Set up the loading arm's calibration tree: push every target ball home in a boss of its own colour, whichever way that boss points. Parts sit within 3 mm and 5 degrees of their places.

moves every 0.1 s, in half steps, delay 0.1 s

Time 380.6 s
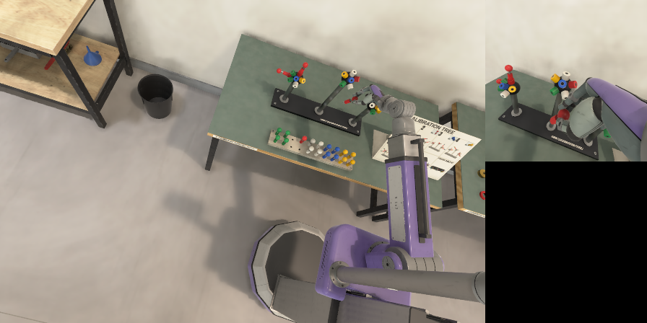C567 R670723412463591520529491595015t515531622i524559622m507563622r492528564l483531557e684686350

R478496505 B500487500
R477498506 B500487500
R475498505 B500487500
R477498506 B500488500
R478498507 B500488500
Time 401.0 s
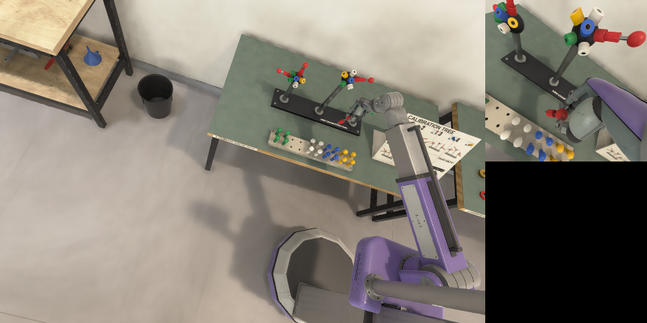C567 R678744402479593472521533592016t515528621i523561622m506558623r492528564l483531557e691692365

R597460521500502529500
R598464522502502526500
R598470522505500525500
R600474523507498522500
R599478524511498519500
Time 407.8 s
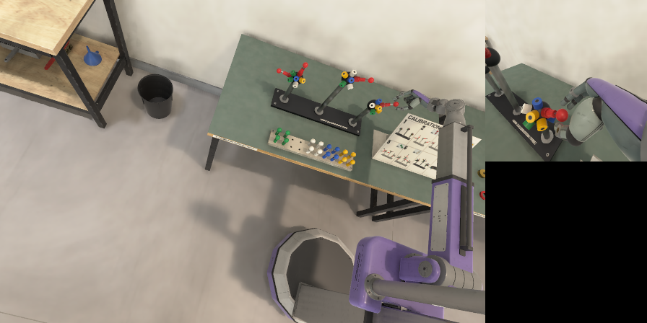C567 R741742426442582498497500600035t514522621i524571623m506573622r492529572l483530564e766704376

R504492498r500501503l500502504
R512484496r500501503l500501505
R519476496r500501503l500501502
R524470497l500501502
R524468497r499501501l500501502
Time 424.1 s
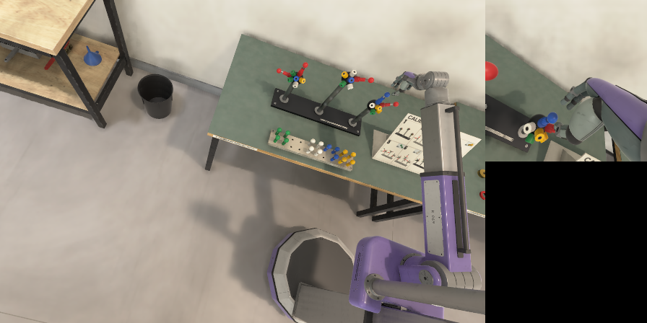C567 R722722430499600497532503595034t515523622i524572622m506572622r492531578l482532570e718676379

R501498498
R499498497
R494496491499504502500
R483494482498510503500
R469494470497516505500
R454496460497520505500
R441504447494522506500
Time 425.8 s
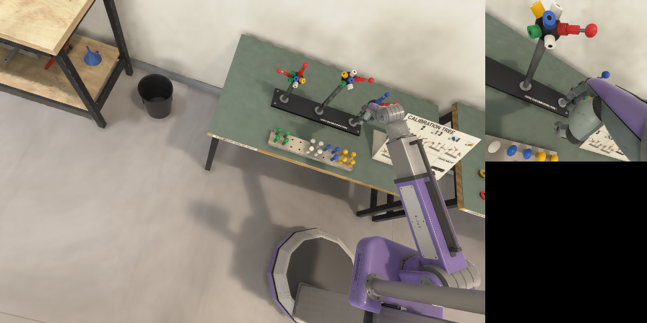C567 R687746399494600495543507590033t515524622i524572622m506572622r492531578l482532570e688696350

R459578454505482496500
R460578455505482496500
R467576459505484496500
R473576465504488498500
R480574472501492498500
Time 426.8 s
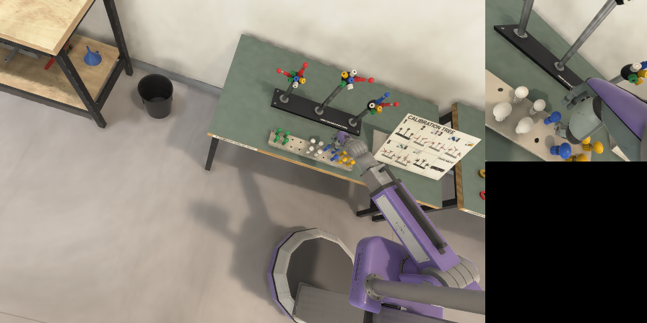C567 R673785383500600500524500597033t515524622i524572622m506572622r492531578l482532570e679730333

R501524498
R501514498
R503504499
hold
hold
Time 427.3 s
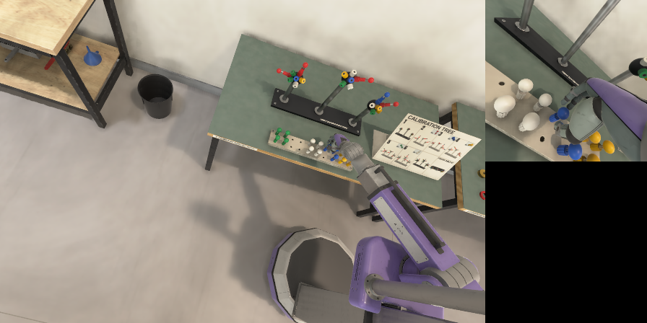C567 R673791383500600500524500597033t515524622i524572622m506572622r492531578l482532570e679735333

hold
hold
hold
R502498501
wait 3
R501500498t500502500m500498500
R502502501t500504500i499498500m500496500
hold
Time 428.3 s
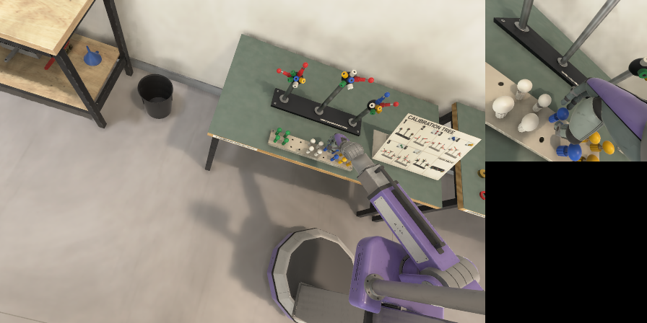C567 R673791384500600500524500597033t515524622i524572622m506571622r492531578l482532570e679735333

Rt500504500m500496500
Rt500503500i500499500m500496500
Rt500503500i500499500m500496500
R501498498t500503500m500496500
Rt500499500i500498500m500501500
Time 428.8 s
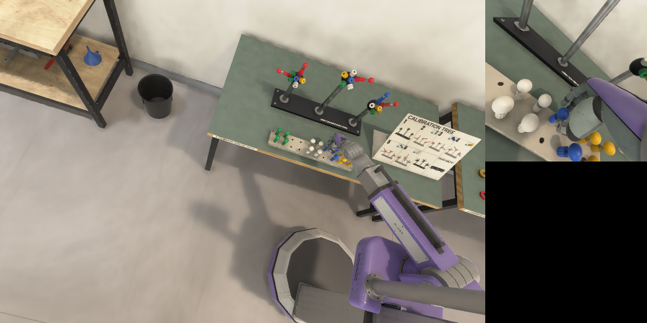C567 R673791384500600500524500597023t515529622i524570622m506565623r492531578l482532570e679735333

Ri500499501
hold
Ri500497500
Ri500494499
Ri500493499
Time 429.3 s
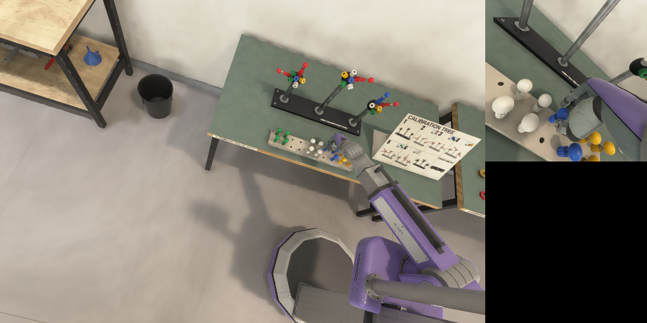C567 R673791384500600500524500597024t515528622i524568623m506566623r492531578l482532570e679735333

Ri500496500
Rt500501500i500502500
Rt501511497i499499500m500495499r500499497l501500499
Rt501516495i499495498m500493497r500499496l501499496
Rr500499496l502499496
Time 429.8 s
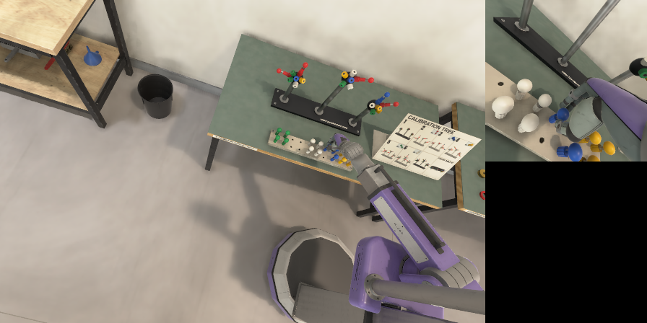C567 R673791384500600500524500597021t515529622i524565623m506566623r492531578l482532570e679735333

Rt501515495i499491498m500492497r500499496l502499496
Rt502519493i498489497m500490496r500499496l502500496
Rr500499496l501499496
Rt502521492i498488497m499489496r500499496l501499496
Rt502522491m499489496r500499496l500499496
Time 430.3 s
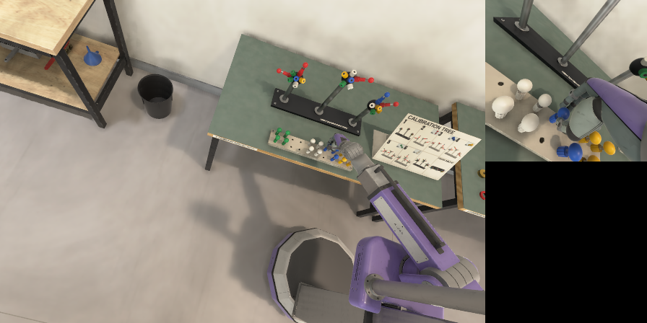C567 R673791384500600500524500597018t515531621i523564622m507564622r492530572l484531563e679735333

Rt502523491i499488497r500499496
Ri499487496m500488495r500499496l500500498
Rt503523490r500499496l500501498
Rt503524490i498487496r500500496
Rt503525489m499487495l500501498
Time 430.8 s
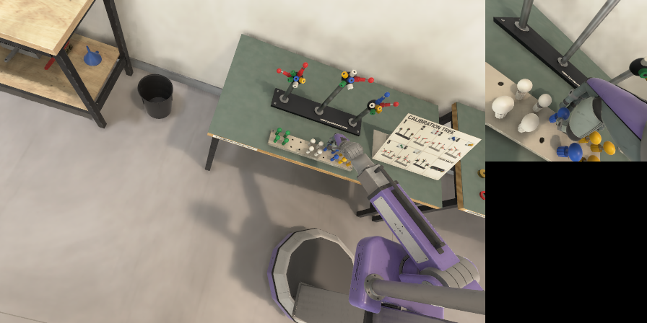C567 R673791384500600500524500597017t515532621i524563622m506564622r492528567l483530558e679735333

Ri497486496r500500497
R501494498t503526488r500501497
R501486498m500486494
R501478498t503527488i498485496
R501472498i498484495
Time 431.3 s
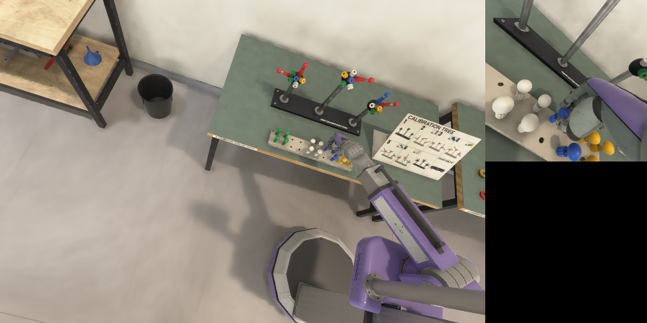C567 R673790384500600500524500597017t515532621i523564623m505564622r492529564l483531556e679734333

R501468498t504528487m499485493
R502462501
R503452502
R503438502
R499426504501500498500
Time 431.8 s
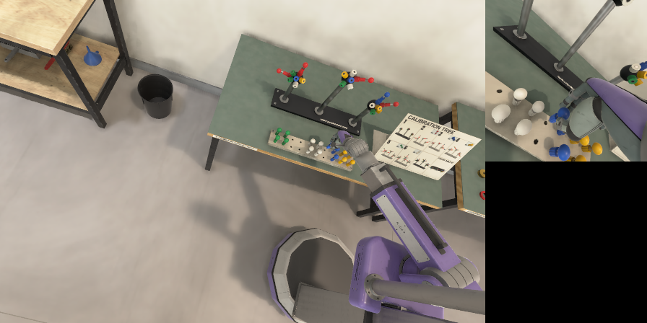C567 R673782384500600500524500597016t515532621i524563623m505564622r492529564l483531556e679727333

R489422509502498497500
R475426517507494493500
R455434528510488488500
R439446539513486484500
R427452545515484481500
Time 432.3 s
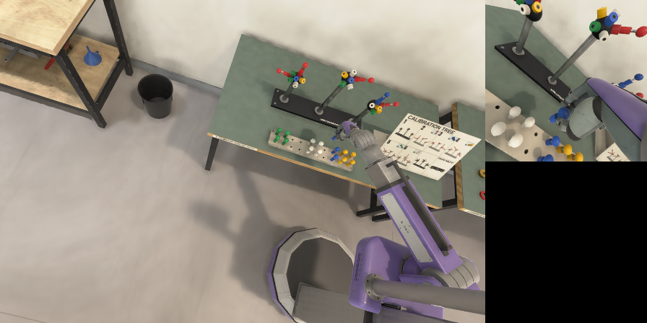C567 R668763388505600504520495598016t515532621i524563623m505564622r492529564l483531556e674713335

R423458545516482479500
R420458545519480479500
R419460547519480479500
R419460547518480480500
R419460547518480480500
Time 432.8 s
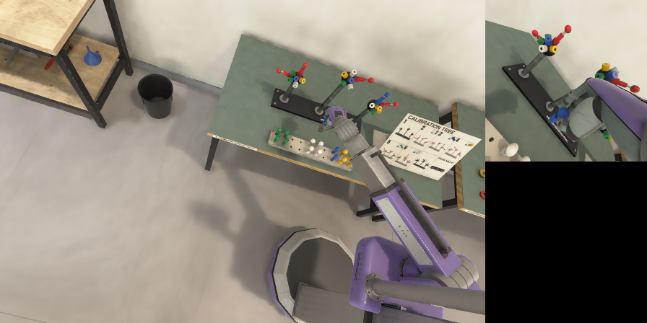C567 R649752401521596520502479598016t515532621i524563623m505563622r492529564l483531556e654709342

R420462545518480480500
R420462545519482479500
R420462545519482479500
R421460546518480480500
R421460546518480480500
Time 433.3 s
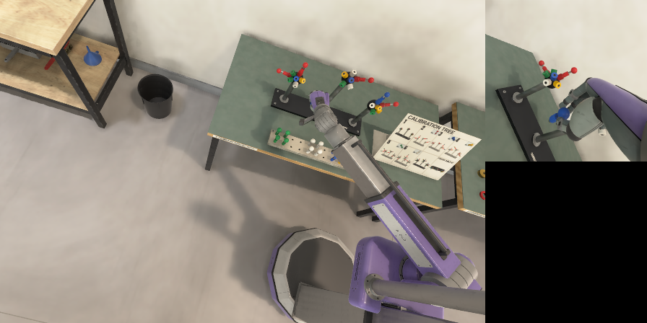C567 R627742414534586538481466592016t515532621i524563623m505563622r492529564l483531556e634707349

R421462546518480480500
R425468549518480480500
R438476550517482482500t503528487i497484495m501486494
R457492551514486486500
R479506546511490491500
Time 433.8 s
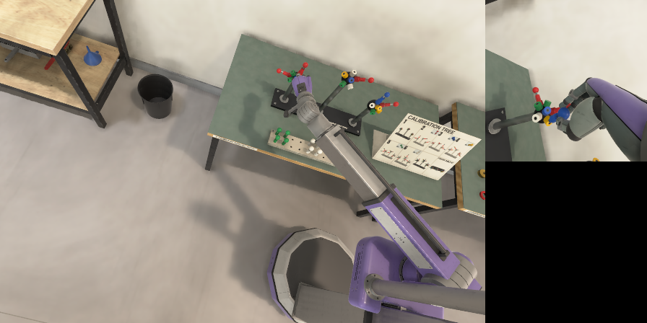C567 R608733428541572556459460582016t515532621i524563623m505563622r492529564l483531556e618706358

R498514532
R508514517
R508508506
hold
hold
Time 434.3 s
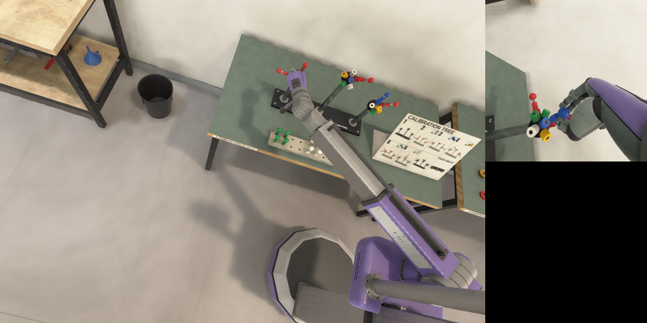C567 R606736436541568561454458578016t515532621i524563623m506564622r492529564l483531556e617711364

R505500503
R507506507498500499500
R509508508
R509508508
R507506507499502502500
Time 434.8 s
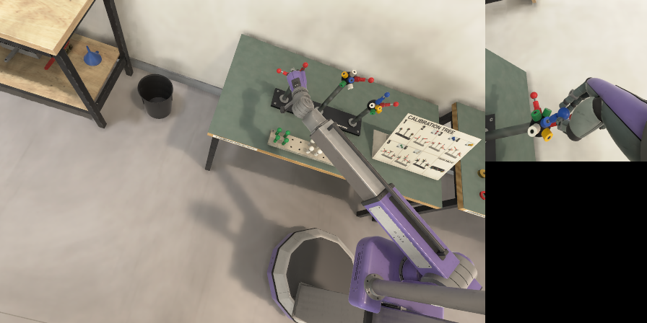C567 R607737437541568561453459578016t515532621i524563623m506564622r492529564l483531556e617712365

R506506506
R507506504500500500500
R507504504
R505502503
hold
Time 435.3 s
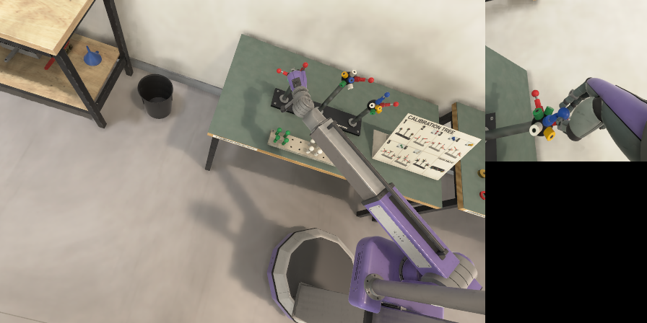C567 R608739439542568560454459579016t515532621i524563623m506564622r492529564l483531556e618713367

hold
hold
R503500499
R503502502
R505504503
R507504504
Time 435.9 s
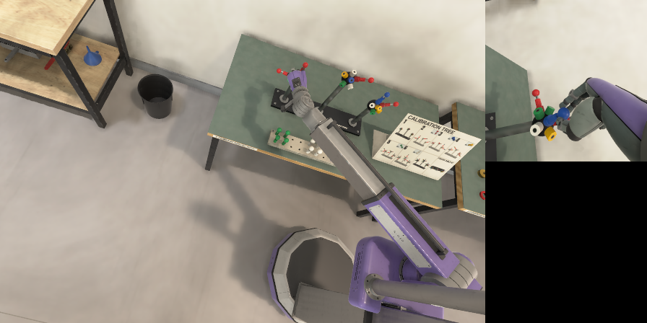C567 R608740440542568560454459579016t515532621i524563623m506564622r492529564l483531556e619714368

R505502503
R505502503
R506502502
R507502504
R507502504
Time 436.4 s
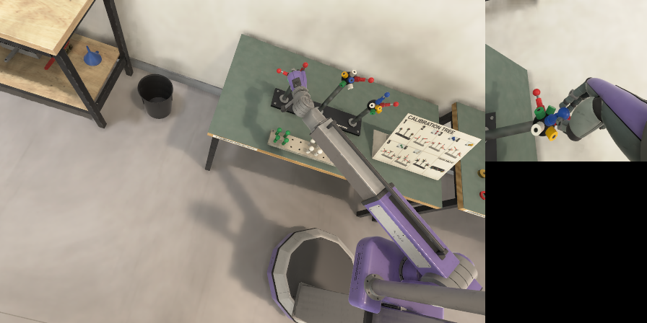C567 R609741441541568560454459578016t515532621i524563622m506563622r492529564l483531556e619715369

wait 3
R504500501
R503496499
R503496499
R502494497
hold
hold
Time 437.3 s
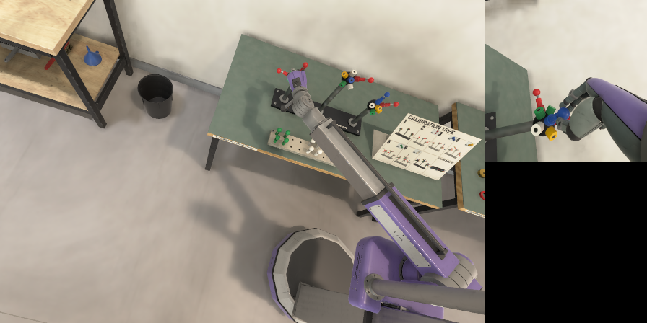C567 R609741440541568560454459579016t515532621i524563623m506564622r492529564l483531556e619715368

Rt501522491i498487496m500490496
Rt500508498i499496499m500496499r500500499
Rt500499500i500501500m500501500r500501500
Rr499500500
Ri500501500m500501500r499500500
Rt500500499m500501500r500500499
Rt500497500i500502500m500503500r501500500l500500501
Rt499492500i499507500m500506500r500500503l500499504
Rt499493500i499508500m500506500l500499507
Rt499496500i500505500m500503500r499501509l500500506
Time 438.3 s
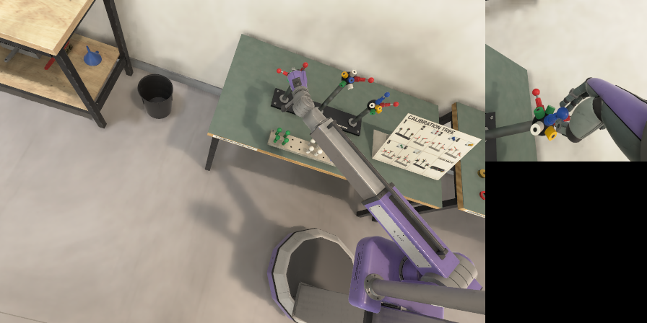C567 R609741440542568560454459579026t516527621i524568623m506568622r493529565l483531557e619714368

R499496497i501500500l500501509
R497490491i500498500r499501504
R494482484r500501503l500501504
R488474478r500501503l500501502
R485470476r500501503l500501502
